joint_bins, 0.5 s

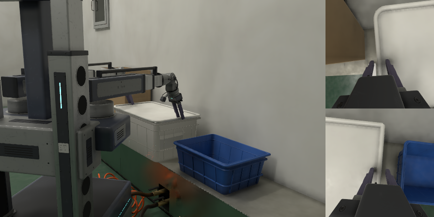R joints 23 61 61 -7 -70 22, 591 -437 256, 26 -25 -93, -69 -72 0, 34. L joints -10 210 233 12 -73 -36, 943 -30 256, 26 -24 -93, -69 -72 0, 34. Torso joints 268. Camera -1070 -667 641, 96 19 -20, 20 -98 1

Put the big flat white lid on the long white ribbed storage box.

128 128 128 128 128 128 109 128 128 128 128 128 128 109 159
